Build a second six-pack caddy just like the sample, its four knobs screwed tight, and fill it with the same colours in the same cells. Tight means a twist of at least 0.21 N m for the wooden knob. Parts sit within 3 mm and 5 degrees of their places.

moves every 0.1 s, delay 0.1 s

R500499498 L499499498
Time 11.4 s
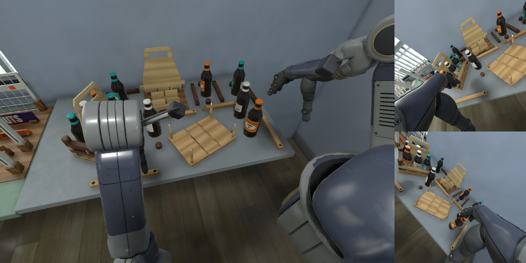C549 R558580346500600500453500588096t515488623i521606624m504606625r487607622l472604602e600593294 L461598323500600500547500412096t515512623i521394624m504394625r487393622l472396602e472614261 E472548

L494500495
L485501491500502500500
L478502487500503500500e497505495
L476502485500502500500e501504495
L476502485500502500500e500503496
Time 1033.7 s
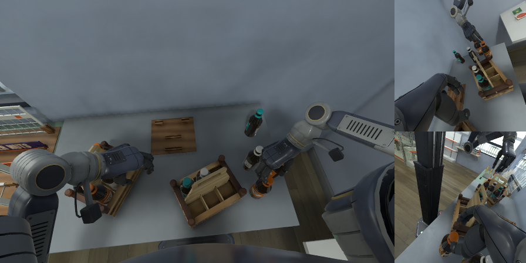C560 R562656298508595470404499473048t515515624i524578625m506578625r490541566l479539559e621572269 L456630291501600500421500439042t515482624i524425625m506425625r490459566l479460560e415619215 E494560

hold
hold
hold
hold
hold
R500503498
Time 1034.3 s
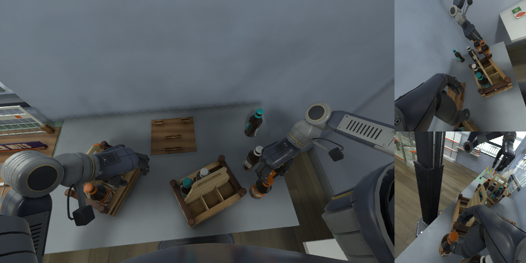C560 R562656298508595470404499473048t515515624i524578625m506578625r490541566l479539559e621572269 L455630290500600500421500439042t515482624i524425625m506425625r490459566l479460560e415619214 E494560

R500507498501500500500
R499510498
R499511498501500500500
R499512499
R500513499
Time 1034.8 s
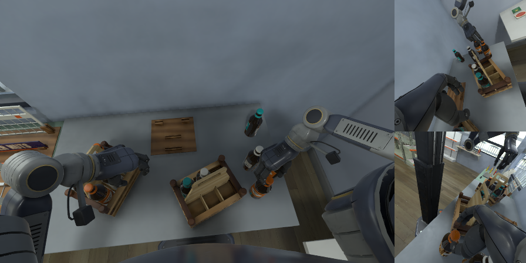C560 R562660298508595471404499473048t515515624i524578625m506578625r490541566l479539559e620575269 L455630290500600500421500439042t515482624i524425625m506425625r490459566l479460560e415619215 E494560

R500512499
R500511499501500500500
R500510499
R500509499e498502504
Re499500504
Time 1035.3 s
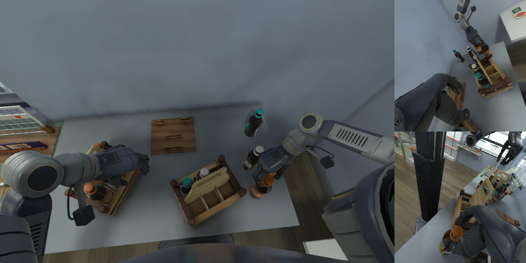C560 R562667298508596472404500473048t515515624i524578625m506578625r490541566l479539559e619579269 L455630290500600500421500439042t515482624i524425625m506425625r490459566l479460560e415619215 E494560

Le497499500
hold
hold
hold
hold
hold
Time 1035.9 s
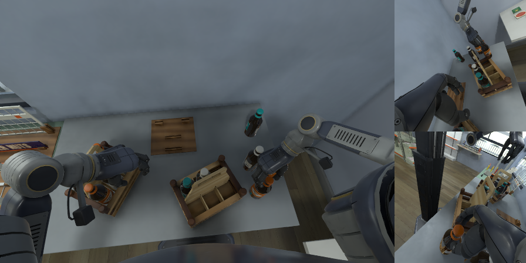C560 R562668298508596472404500473048t515515624i524578625m506578625r490541566l479539559e619579270 L455630290500600500421500439042t515482624i524425625m506425625r490459566l479460560e414618214 E494560

hold
hold
Rt500506500i500495500m500495500
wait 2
Rt500504500i500496500m500496500
Ri500496500m500496500
Rt500503500i500496500m500496500
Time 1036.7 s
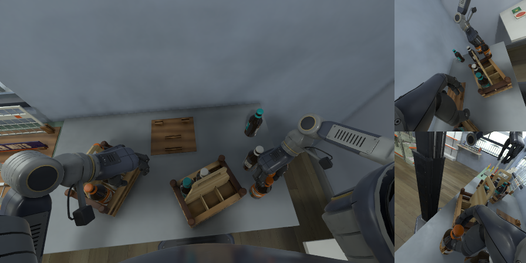C560 R562668298508596472404500473034t515522624i524571625m506571625r490541566l479539559e619579270 L455630290500600500421500439042t515482624i524425625m506425625r490459566l479460560e414618214 E494560

Rt500503500i500496500m500496500
Rt500503500i500496500m500496500
Rt500503500i500496500m500496500
Rt500503500i500496500m500496500
Rt500503500i500496500m500496500
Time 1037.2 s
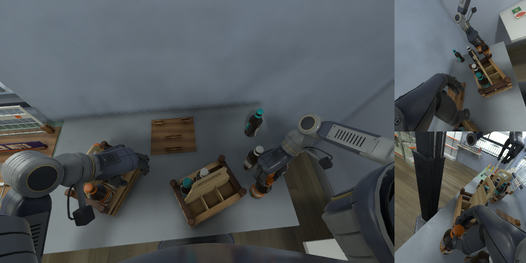C560 R562668298508596472404500473025t515526624i524566625m506566625r490541566l479539559e619579270 L455630290500600500421500439042t515482624i524425625m506425625r490459566l479460560e414618214 E494560

Rt500504500i500495500m500496500
Rt500504499i500498499m500499499
Rt501514496i499494498m500495497r500500498l500500498
Rt502523492i498490496m500491495r500500497
Rt502524492i498489497m500489496l501500497
R499499498i498487496m499488496r500500497
Rr500500497l501500498
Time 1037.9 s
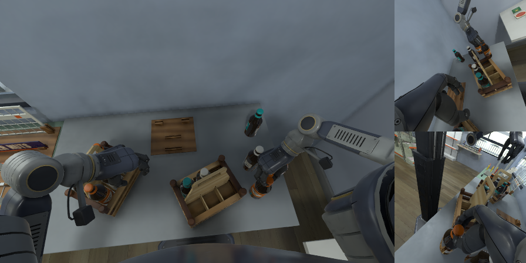C560 R562668298508596472404500473019t515529624i524564625m506564624r490540564l479539557e618579270 L455630290500600500421500439042t515482624i524425625m506425625r490459566l479460560e414618214 E494560

Rt503523492i498488496l500500498
R500496499r500500497l500500498
R500488499
R499481499r500501497l500501498
R499478499
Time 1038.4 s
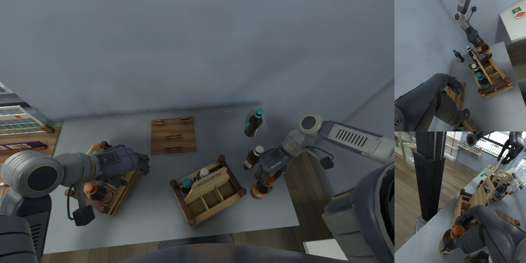C560 R562666297508596472404500473019t515529624i523563625m505563625r490540560l479540554e619578269 L455630290500600500421500439042t515482624i524425625m506425625r490459566l479460560e414618214 E494560

R498476499
R498476499r500501498l500501498e504485500
R498476500
R497476501
R494476502500501500500
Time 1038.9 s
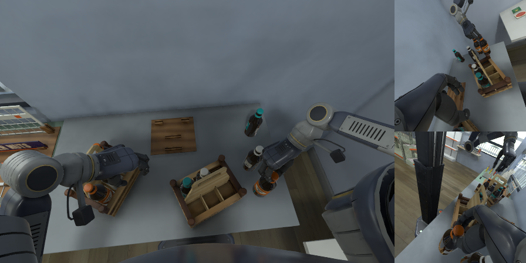C560 R561652298508596472404500473019t515529624i523563625m505563625r490542556l478541551e622569268 L455630290500600500421500439042t515482624i524425625m506425625r490459566l479460560e414619215 E494560

R491475503500502500500r500501499
R489474504500503500500e500487505
R486474505500504500500e500487506
R484476507500505500500e499490508
R483479510500504500500 Le500500500
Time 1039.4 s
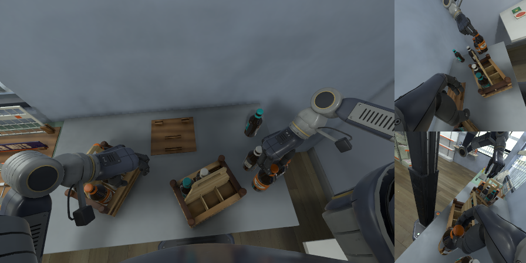C560 R557641300506596472403500477019t515529624i523563625m505563625r490543556l478541551e622564269 L455630290500600500421500439042t515482624i524425625m506425625r490459566l479460560e414618214 E494560

R483483514500504500500
R483489518500506500500
R482494521500506500500
R482497522500505500500
R482499523500506500500
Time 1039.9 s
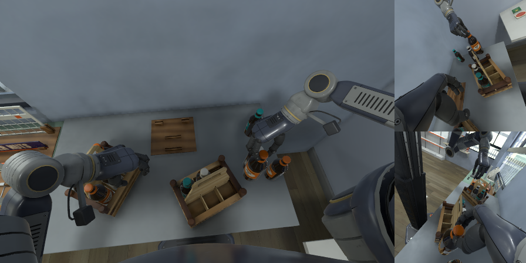C560 R547634311504596471401500487019t515529624i523563625m505563625r490543556l478541551e619564279 L455630290500600500421500439042t515482624i524425625m506425625r490459566l479460560e414618214 E494560

R481499523500506500500e490502522
R481499520501505500500e490500521 Le500501500
R482499516501505500500e490502517
R481499511500505500500e492501514
R480498504500504500500
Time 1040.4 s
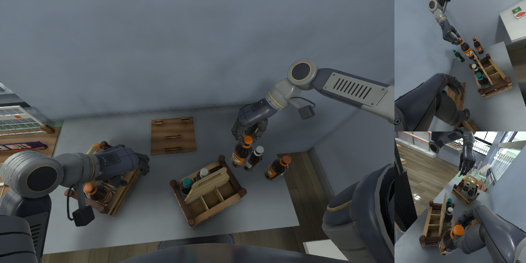C560 R537635322501596470400500497019t515529624i523563625m505563625r490543556l478541551e614565289 L455630290500600500421500439042t515482624i524425625m506425625r490459566l479460560e414619214 E494560

R480498499501503500500
R480499495501503500500
R480500492500503500500
R482500491500503500500
R482499491500503500500e495498507
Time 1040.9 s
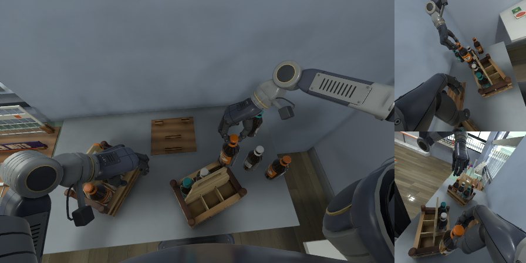C560 R527635321499596470400500503019t515529624i523563625m505563625r490543556l478541551e611565293 L455629290500600500421500439042t515482624i524425625m506425625r490459566l479460560e414619214 E494560

R482499492500503500500e495497508
R486499494e496498506 Le500499499
Re498500502
Le499498499
hold
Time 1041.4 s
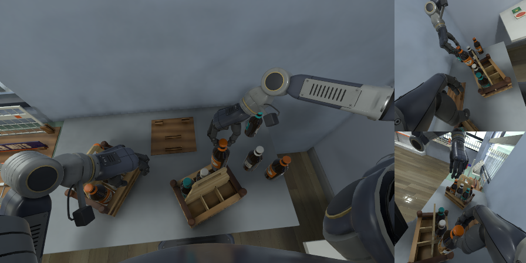C560 R519636318498595470400500507019t515529624i523563625m505563625r490543556l478541551e609566295 L455631290500600500421500439042t515482624i524425625m506425625r490459566l479460560e414618214 E494560

R500498499
hold
hold
R500500496501501501500
R500501492
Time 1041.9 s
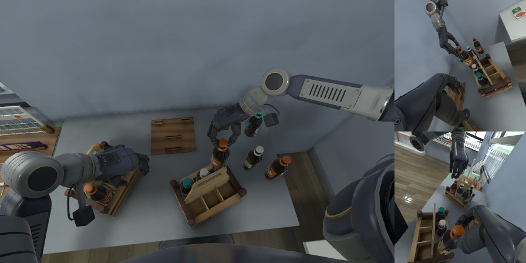C560 R519636318498596471400500507019t515529624i523563625m505563625r490543556l478541551e610566295 L455630290500600500421500439042t515482624i524425625m506425625r490459566l479460560e414618214 E494560

R501502490501500501500e504500495
R502503490501500501500e504500495
R501504490501500501500e504503494
R500505491501500501500e502504495
R500507493e501504497
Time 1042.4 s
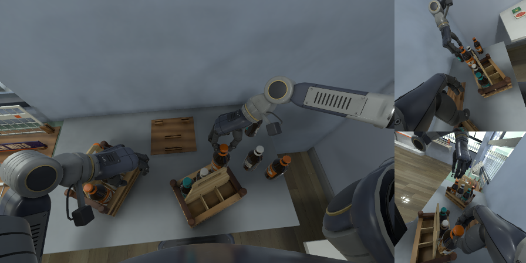C560 R520638314496596472400498508019t515529624i523563625m505563625r490543556l478541551e612567292 L455629290500600500421500439042t515482624i524425625m506425625r490459566l479460560e414618214 E494560

R500508496e499505499
R500507498t501523492m500489495e499505500
R500505498e499504500
R500503498e500502500
Re500500501
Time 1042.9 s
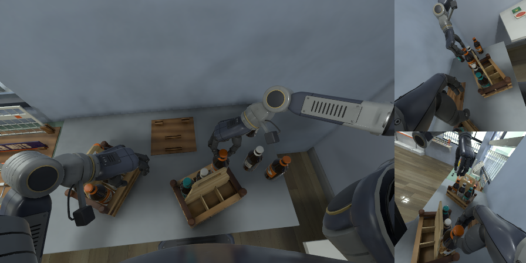C560 R520643312495596473400497508019t514529624i523563625m505563625r490543556l478541551e612570291 L455630290500600500421500439042t515482624i524425625m506425625r490459566l479460560e414618214 E494560

Le500500500
hold
hold
hold
hold
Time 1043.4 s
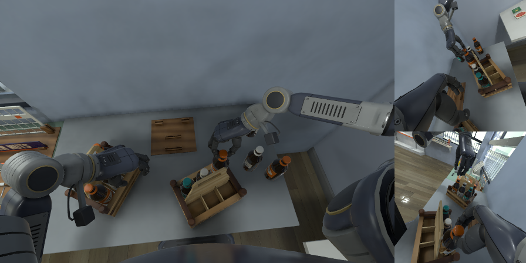C560 R520643312495596473400497508019t514529624i523563625m505563625r490543556l478541551e612570291 L455630290500600500421500439042t515482624i524425625m506425625r490459566l479460560e414618214 E494560

R501498498
R501499497
R501502498
R500503498
R499504498
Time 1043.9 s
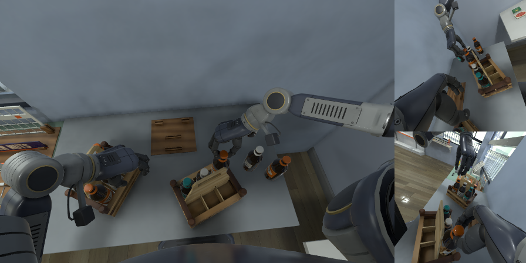C560 R520644312495596473400497508019t514529624i523563625m505563625r490543556l478541551e612570291 L455630290500600500421500439042t515482624i524425625m506425625r490459566l479460560e414618214 E494560

R499504499
R500504500
R500504500t503523492i498488496
R500504499
R500503498
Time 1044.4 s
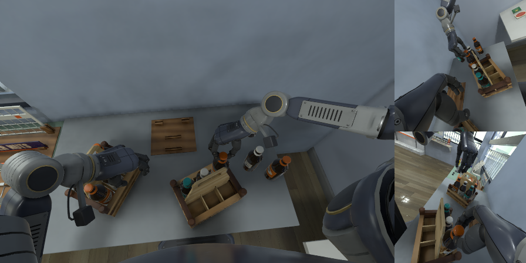C560 R520647312495596472400497508019t514529624i523563625m505563625r490543556l478541551e611572291 L455630290500600500421500439042t515482624i524425625m506425625r490459566l479460560e414618214 E494560

R500503499
R499504499
R499504499
R499504499
R500504499
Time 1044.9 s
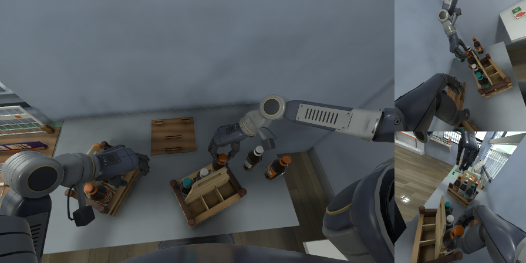C560 R520650312495596473400497508019t514529624i523563625m505563625r490543556l478541551e611574291 L455630290500600500421500439042t515482624i524425625m506425625r490459566l479460560e414618214 E494560

R500504499
R501504499
R501504499
R500504499
R500503499e498501502
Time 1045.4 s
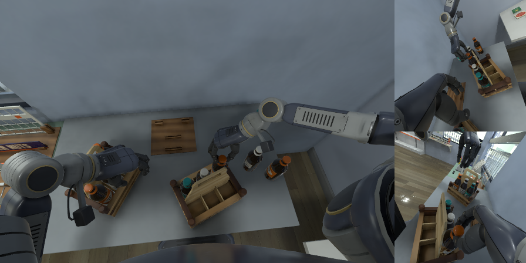C560 R520654312495596473400497508019t515529624i523563625m505563625r490543556l478541551e610577290 L455630290500600500421500439042t515482624i524425625m506425625r490459566l479460560e414618214 E494560

R500503499e498501502
R500504499e498502502
R500504499e498503501
R500503499e499503500
R500503499e499503500
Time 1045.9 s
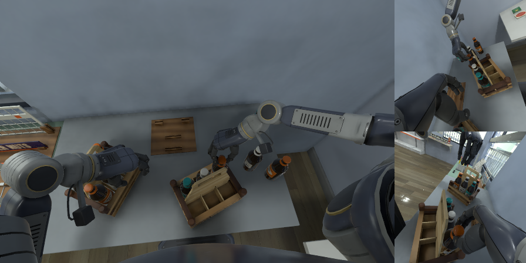C560 R521656312495596472400497508019t515529624i523563625m505563625r490543556l478541551e609578291 L455630290500600500421500439042t515482624i524425625m506425625r490459566l479460560e414618214 E494560

R500504498e498503501
R499503498
R499503499
R499504499
R499504499
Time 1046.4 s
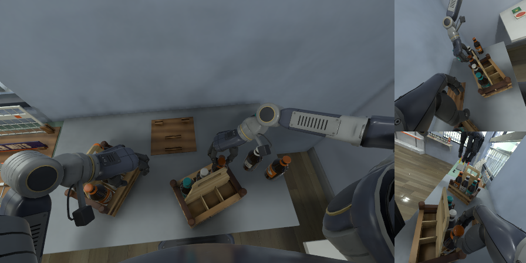C560 R520659312495596473400497508019t515529624i523563625m505563625r490543556l478541551e609580291 L455630290500600500421500439042t515482624i524425625m506425625r490459566l479460560e414618214 E494560

R499504499
R500504498
R500504498
R500503499
R500503500
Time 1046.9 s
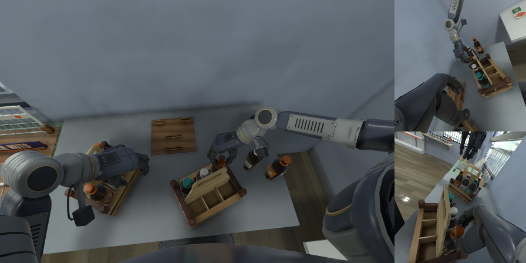C560 R520663312495596473400497508019t515529624i523563625m505563625r490543556l478541551e608582290 L455630290500600500421500439042t515482624i524425625m506425625r490459566l479460560e414618214 E494560

R500504500
R500504499t503523492m500488494
R499503498
R500498499t503522492i498487496m500486494
hold
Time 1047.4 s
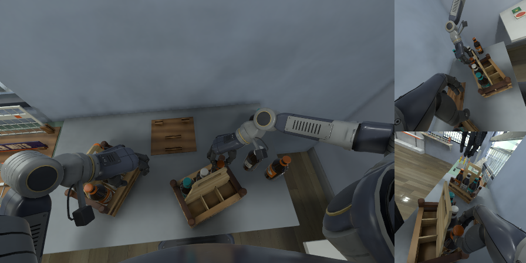C560 R520665312495596473400497508016t515531623i523562625m505562625r490543556l479541551e607584290 L455630290500600500421500439042t515482624i524425625m506425625r490459566l479460560e414618214 E494560

hold
hold
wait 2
R500500499t502516495i499492497m500492496
Rt500504499i500498499m500498499
Rt500499500i500501500m500501500
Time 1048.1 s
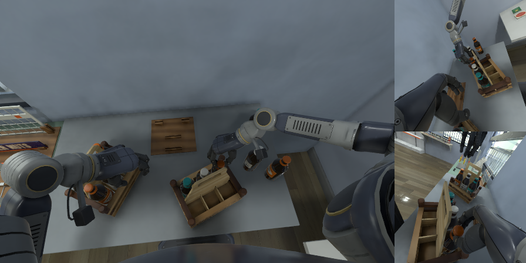C560 R520664312495596473400497508017t515530624i523562625m505562625r490543556l479541551e607584290 L455630290500600500421500439042t515482624i524425625m506425625r490459566l479460560e414618214 E494560

Rt500498500i500502500m500503500
Rt500497500i499503500m500504500
Rt500495500i500506500m500506500r500500501l500500501
Rt500490500i500510500m500510500r500499505l500499504
Rm501508500r500498507l500499504
